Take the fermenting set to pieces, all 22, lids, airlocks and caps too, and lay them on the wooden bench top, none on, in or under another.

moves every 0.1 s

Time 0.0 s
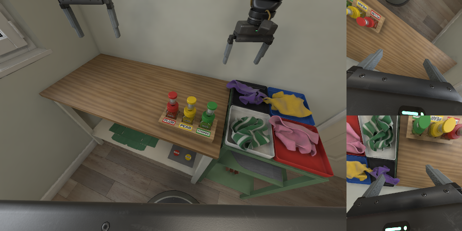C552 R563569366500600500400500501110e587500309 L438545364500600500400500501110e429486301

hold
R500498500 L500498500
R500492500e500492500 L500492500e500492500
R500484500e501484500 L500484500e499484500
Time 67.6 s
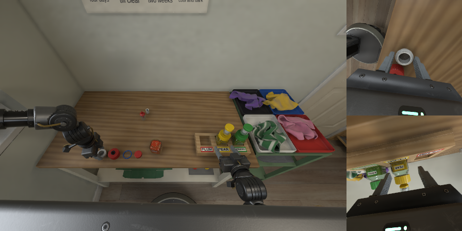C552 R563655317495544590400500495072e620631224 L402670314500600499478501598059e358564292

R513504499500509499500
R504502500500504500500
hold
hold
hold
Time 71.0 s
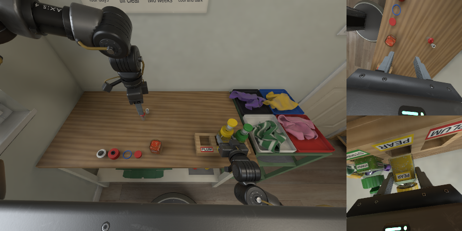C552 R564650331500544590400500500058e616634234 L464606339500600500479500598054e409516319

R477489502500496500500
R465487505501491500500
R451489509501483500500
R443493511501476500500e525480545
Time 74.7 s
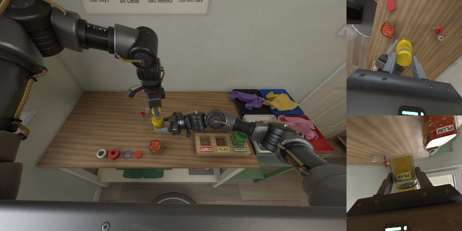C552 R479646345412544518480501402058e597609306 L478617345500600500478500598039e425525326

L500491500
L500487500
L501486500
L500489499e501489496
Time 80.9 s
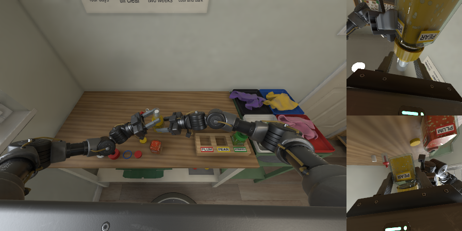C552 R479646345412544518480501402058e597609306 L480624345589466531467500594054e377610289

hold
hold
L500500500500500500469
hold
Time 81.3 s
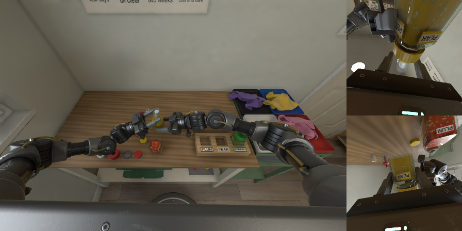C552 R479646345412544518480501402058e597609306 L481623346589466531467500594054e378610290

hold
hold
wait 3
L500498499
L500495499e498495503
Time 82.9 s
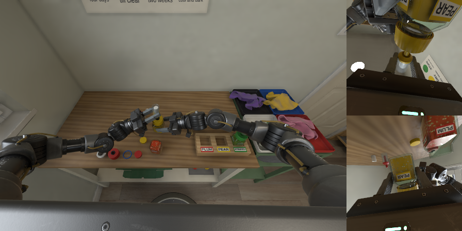C552 R479646345412544518480501402058e597609306 L481617346589466531467500594033e375606291

L484498494
L470497491501500501500
L460497491503500503500
L457503502507500508500e476476490
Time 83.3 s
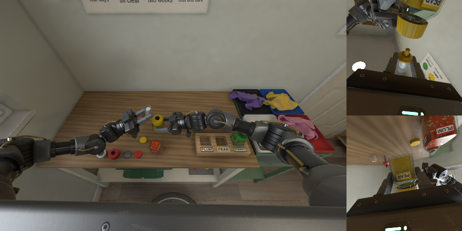C552 R479646345412544518480501402058e597609306 L471616343589467531466498594033e367602285

L462510516513500514500
L467518532518500520500
L471524542521500524500
L473525546523499526500
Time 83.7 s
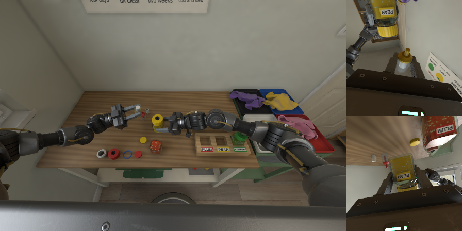C552 R479646345412544519480501402058e597609306 L457622353595484525471469590033e364593288

L472525547524499527500
L471525546523499526500
L470526547523499526500
L471526547523499526500
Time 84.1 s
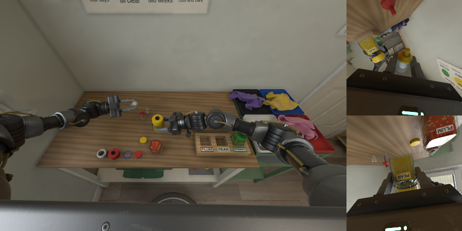C552 R479646345412544519480501402058e597609306 L444633372596511525488433574033e369585299

L471526547523499527500
L472531543523498527500
L473537538523498526500
L474544531523498526500
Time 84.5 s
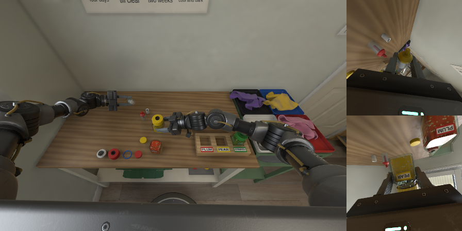C552 R479646345412544519480501402058e597609306 L433645390587535534516414548033e378583308

L477547524522499526500
L483542516521499524500
L489534510521499523500
L497522503519499521500
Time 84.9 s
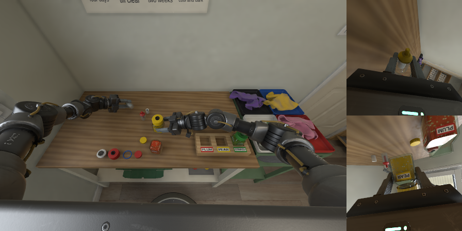C552 R479646345412544518480501402058e597609306 L425662398572550548546414522033e384588310

L502513498517499520500e489484499
L504505496516499519500e484483495
L504502494516500519500e485487494
L505499494516500519500e486492492
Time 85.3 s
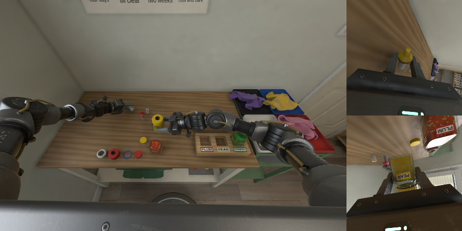C552 R479646345412544518480501402058e597609306 L426665397557555561568427503033e380582309

L505499495516500519500e489499492
L506498495516500519500e492503493
L506498495517500519500e496504495
L506499495517500519500e498509495
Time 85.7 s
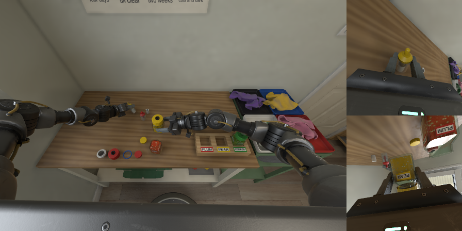C552 R479646345412544518480501402058e597609306 L428665395542553573585449489033e376582307

L506499495516500518500e500512495
L505499495516500518500
L505500495517500518500e506517497
L506501495517500518500e508522496
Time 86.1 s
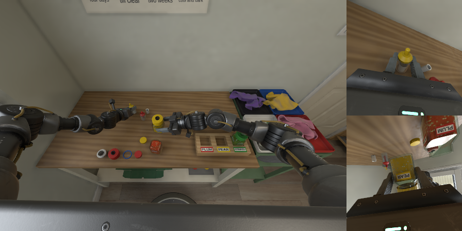C552 R479646345412544519480501402058e597609306 L430664393529545585595476480033e377587305

L506501496515500517500e510522497
L504500496511500513500
L502500497508500508500
L501500498504500504500
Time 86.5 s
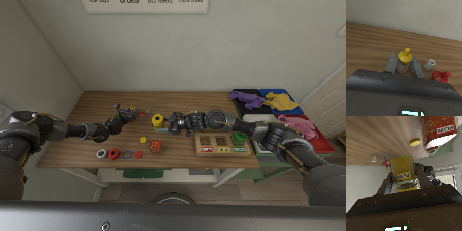C552 R479646345412544518480501402058e597609306 L432665392522535591597498478033e380594304

hold
hold
hold
L501496500
L501493500
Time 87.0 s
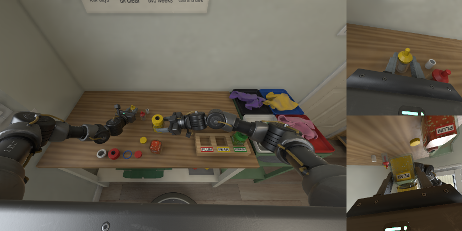C552 R479646345412544518480501402058e597609306 L432665392521534592597500478033e381594304

L500487500
L500482500
L500479499
L499480496
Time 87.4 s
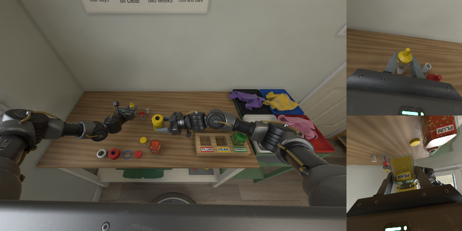C552 R479646345412544518480501402058e597609306 L432658392521534592598499478033e378590304

L496487488
L493494481
L490503474e485508482
L490509473
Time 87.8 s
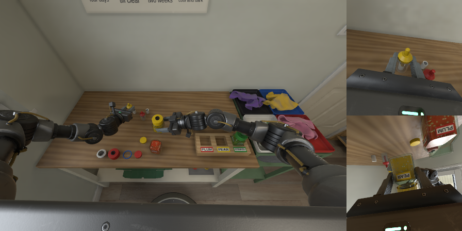C552 R479646345412544518480501402058e597609306 L430655386521535591598500478033e372588300

L492516478
L496519487
L499519495
L500516499
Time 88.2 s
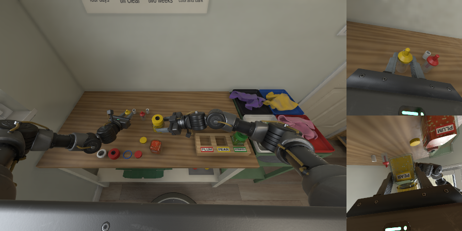C552 R479646345412544519480501402058e597609306 L427661379521534591597499478033e372594296

L500511500
L500506500500500500517
hold
L500501499
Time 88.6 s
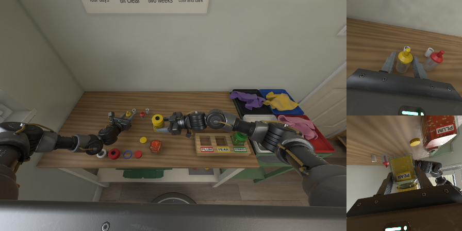C552 R479646345412544519480501402058e597609306 L427665379521534591597499478050e373596296

hold
hold
hold
R500502500 L500497497
R500506500 L499494492
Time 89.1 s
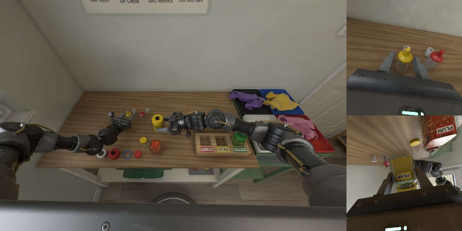C552 R479646345412544519480501402058e597609306 L427666379521534591597499478050e373596296

R501513499 L497489486499500501500
R501519499 L496484482496500501500
R500523499 L496478484488500503500
R500524499 L498474487481500504500e477447502
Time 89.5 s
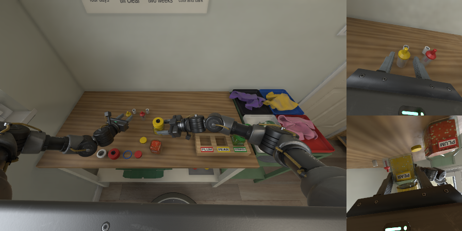C552 R479652345412544518480501402058e595612304 L426661373521539590598500478050e366589293

R500519500 L499473492477500505500e485438510
R501515499 L499476494476500506500e495440515
R501511500 L499476496476500506500e503445518
R501509500 L501477494474500506500e515448525
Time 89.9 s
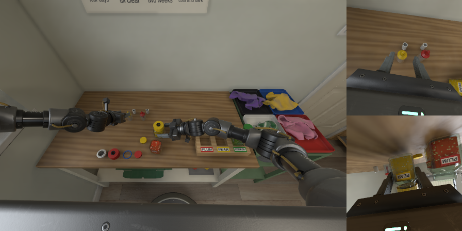C552 R479660344412544518480501402058e594615302 L426651370517565574597500478050e363567298

R500506500 L505476492472500507500e527448533
R500505499 L511477489469500509517
R501504500 L520479485466499509500
R501502500 L527480481465500510500
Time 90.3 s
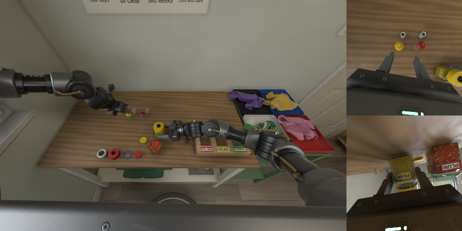C552 R479663345412544519480501402058e593616301 L431641365510592539597499477059e376548311

L531483479467504510500
L533486480474515509500
L532491483483529507500
L531496486491542505500e540487514
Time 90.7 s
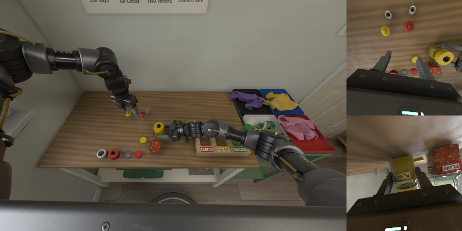C552 R479664345412544519480501402058e593616301 L443636357501600504590500457067e397540322

L531499488497550503500e534488510
L531500488499553501500e527490507
L531500489500555500500e527492506
L531501489500554499500e527492505
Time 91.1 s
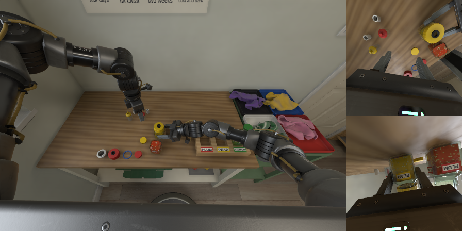C552 R479664345412544519480501402058e593616301 L454636353500600500548500412067e409535326

L530502488500555500500
L530501489500555500500
L530501489500554500500
L529505489500554500500
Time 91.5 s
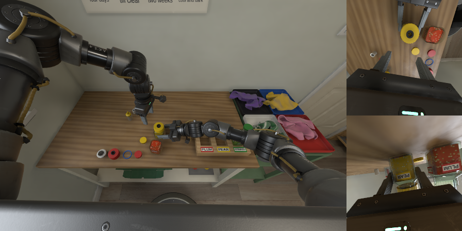C552 R479663345412544518480501402058e593616301 L468636349500600500464500407067e421532328

L526510490500555500500
L522514492500551500500
L517518493499543500500e524504502
L511517495499530500500
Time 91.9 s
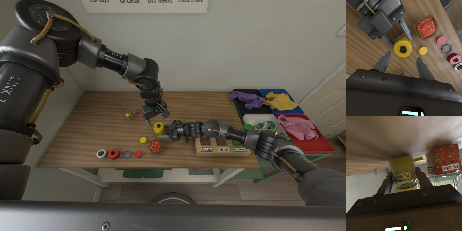C552 R479663345412544519480501402058e593616301 L476640346500600500415500447067e432533329

L506512498500516499500
L502506499501506499500
hold
L500500500500500500500
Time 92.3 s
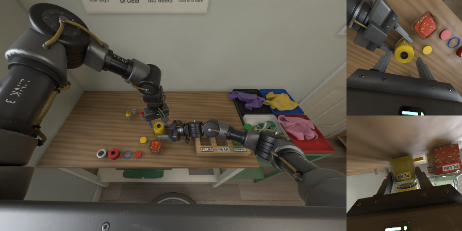C552 R479663345412544518480501402058e593616301 L479645345500600500406500466067e434534329

hold
hold
L500503499
L499508499
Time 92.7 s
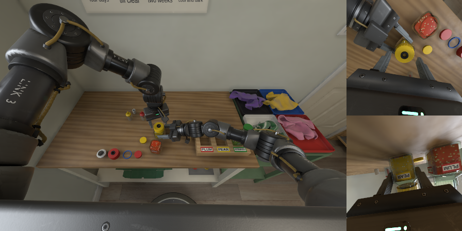C552 R479663345412544519480501402058e593616301 L479645345500600500406500466067e434535329

L499515499
R500500500 L499518499500500501500
L500516499
L500511500
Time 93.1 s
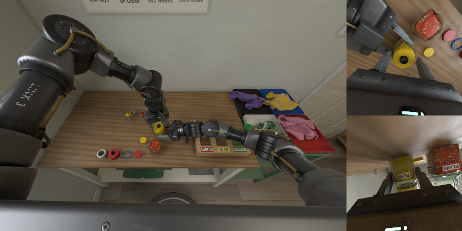C552 R479663345412544518480500402058e593616301 L478652344500600500406499466067e436540330

L500506500
hold
hold
L500500500500500500480
hold
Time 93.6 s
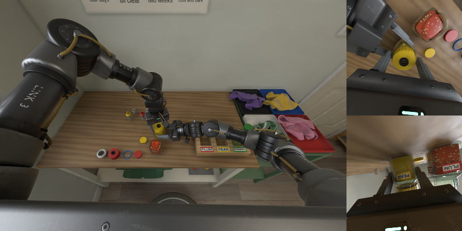C552 R479663345412544519480501402058e593616301 L478653345500600500406500466067e436541330

hold
hold
hold
hold
L499500499500498500500
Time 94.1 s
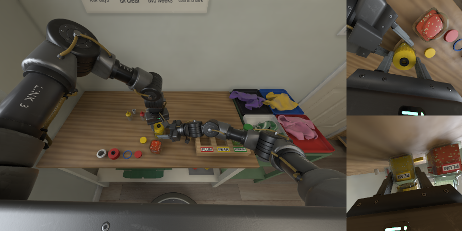C552 R479663345412544518480501402058e593616301 L479653345500600500406500466056e436541330

L499500499500485500500
L499500499500470500500
L500500500500456500500
L500500500500448500500
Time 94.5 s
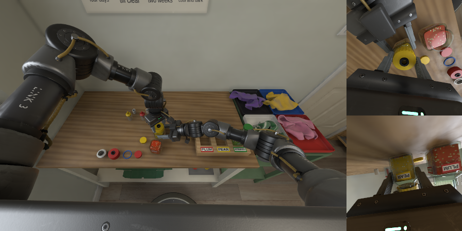C552 R479663345412544518480501402058e593616301 L479653345500600500430500428056e434544331

L500500500500445500500
L500499500500445500500
L500499500500446500500e492509501
L500499499500445500500
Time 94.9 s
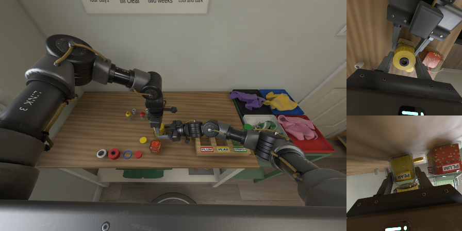C552 R479664345412544518480501402058e593617301 L479654345500600500500500400056e430549331

L500500499500445500500
L499500499500445500500
L499500499499444500500
L499500500499445500500
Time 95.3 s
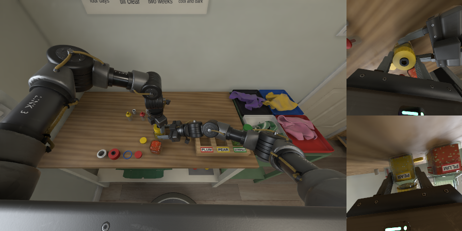C552 R479664345412544518480500402058e592617301 L478654345500600500571500429056e427555331

L500499500500446500500
L500499499500446500500e496510500
L500499499500445500500
L500499499500444500500
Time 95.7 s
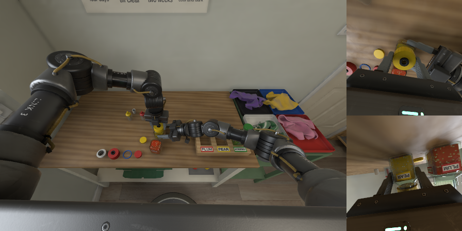C552 R479663345412544518480501402058e593616302 L479653345500600501600500498056e425558331

L500500500499444500500e500502500
L499500500499445500500
L500500499500445500500e501496500
L500499499500445500500e500497500
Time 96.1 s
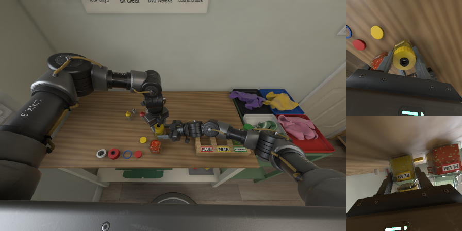C552 R479663345412544518480501402058e593616302 L479653345500600501573499569056e425560331

L500500499500445500500e501497500
L500500500499445500500e503498501
L499500500499445500500
L499500499500445500500e500499500
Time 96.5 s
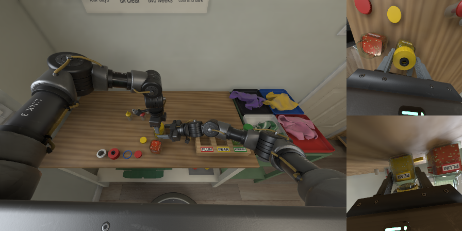C552 R479663345412544518480500402058e593616302 L478653345500600500504500600056e425559331

L499499499500444500500
L500500499500445500500e501499500
L500500500499445500500e503497501
L500500500499446500500
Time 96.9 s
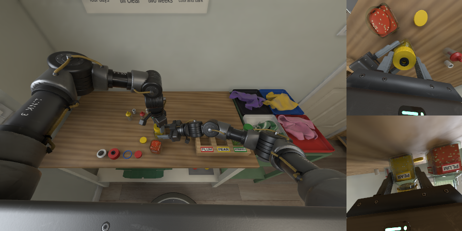C552 R479663345412544518480500402058e593616302 L479652345500600500433500574056e425558331

L500500500500451500500
R500500500500500500500 L499500499500460500514
L499500499500476500508
hold
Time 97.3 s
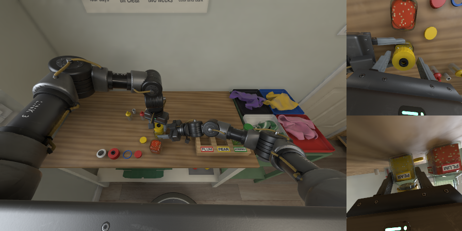C552 R479663345412544518480500402058e593616302 L478652345500600500407499536067e424561331

hold
hold
hold
hold
L500499500500515500500e503493501
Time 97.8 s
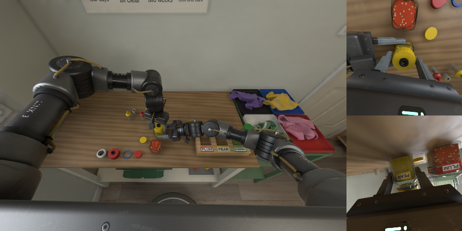C552 R479663345412544518480500402058e593616302 L478652345500600500407499537064e424561331

L500499500500532500500
L500500500500546500500
L500501500500552500500
L500500500500555500500e505486502
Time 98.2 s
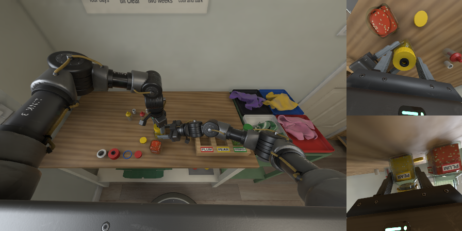C552 R479664345412544518480500402058e593616301 L478653345500600501449499586064e425558331

L500499500500557500500
L500499500500556500500
L500500500500556500500
L500500500500557500500e506487500
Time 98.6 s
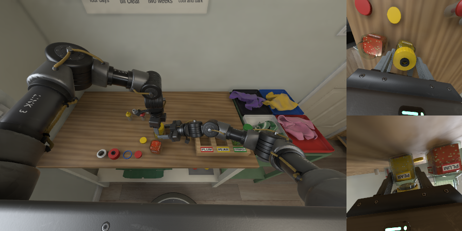C552 R479664345412544518480500402058e592616301 L478653345500600500525500597064e427553331

L500500500500556500500
L500499500500556500500
L500499500500556500500e509485499
Re500497502 L500500500500556500500
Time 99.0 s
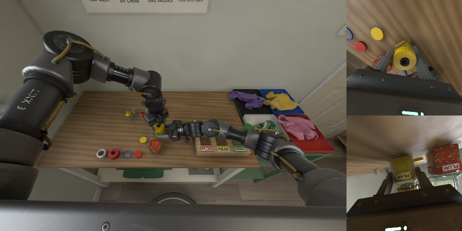C552 R479663345412544518480500402058e593616302 L478652345500600500587500550064e430547331

L500500500500556500500
L500499500500556500500e502495500
L500500500500556500500
L500500500500556500500e500500500
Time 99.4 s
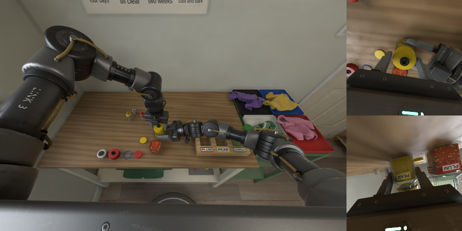C552 R479664345412544518480500402058e593616302 L478653345500600500597500474064e433544331

L500500500500557500500
L500500500500557500500e498502500
L500500500500556500500
L500500500500550500500e498502500
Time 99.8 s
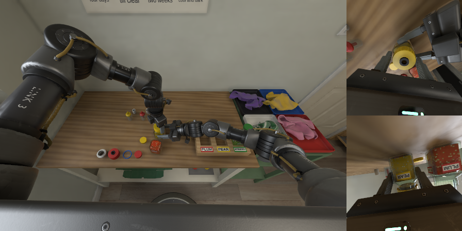C552 R479663345412544518480500402058e593616302 L478653345500600500550500413064e433544331

L500499500500542500500e498502500
L500500500500525500500
L500500500500510500500
hold
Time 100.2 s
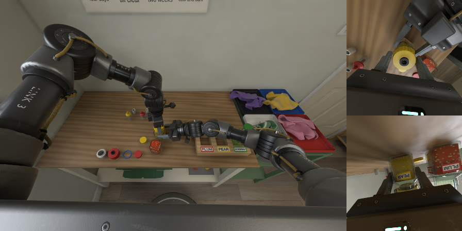C552 R479663345412544518480500402058e593615302 L479652345500600500521500402064e433544331

L500500499500500500483
hold
hold
hold
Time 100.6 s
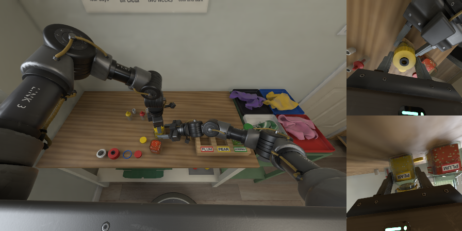C552 R479663345412544518480500402058e593615302 L478652345500600500521500402056e433544331

L500500500500497500500
L500500500500484500500
L500500500500469500500
L500500500500456500500
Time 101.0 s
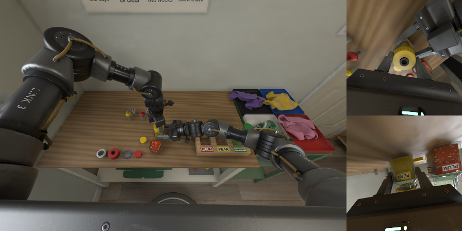C552 R479663345412544518480500402058e593615302 L478652345500600500548500412056e431545331

L500499500500448500500
L500499500500444499500
L500499500500443500500
L500499500500444500500
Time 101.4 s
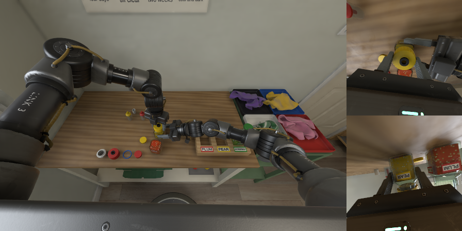C552 R479663345412544518480500402058e593615302 L479652345500600500596500472056e428551331

L500499499500443500500e494511500
L500499499500444500500
L500499499500444500500
L500499500500444500500
